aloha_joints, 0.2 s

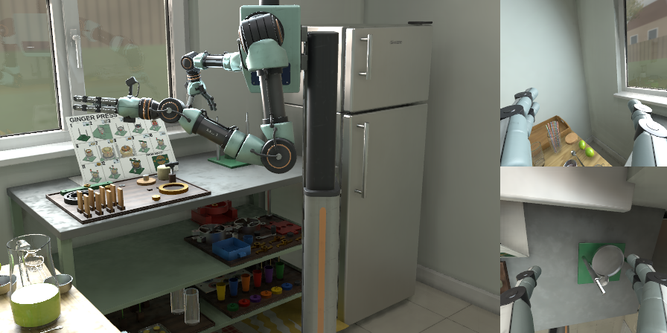R joints 11 66 63 53 -93 109, 372 -721 231, -13 -14 -98, -68 -71 20, 126, tips 0 -72 146, 12 71 146, -12 71 146. L joints -14 8 132 -3 -23 91, 549 249 418, 100 -2 8, -1 -98 -18, 126, tips 0 75 145, 12 -74 147, -12 -74 147. Torso joints 897. Base. Camera 24 1784 650, 5 -96 -26, -100 -5 -1
[-0.251, 0.142, 2.303, -0.060, -0.395, 1.585, 1.00, 0.000, 0.075, 0.145, 0.012, -0.074, 0.147, -0.012, -0.074, 0.147, 0.198, 1.158, 1.104, 0.929, -1.631, 1.902, 1.00, 0.000, -0.072, 0.146, 0.012, 0.071, 0.146, -0.012, 0.071, 0.146, 0.897, 0.000, 0.000, 0.000]

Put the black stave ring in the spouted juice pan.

[-0.251, 0.145, 2.302, -0.062, -0.395, 1.590, 1.00, 0.000, 0.075, 0.145, 0.012, -0.074, 0.147, -0.012, -0.074, 0.147, 0.195, 1.160, 1.106, 0.932, -1.630, 1.907, 1.00, 0.000, -0.072, 0.146, 0.012, 0.071, 0.146, -0.012, 0.071, 0.147, 0.897, 0.000, 0.000, 0.001]
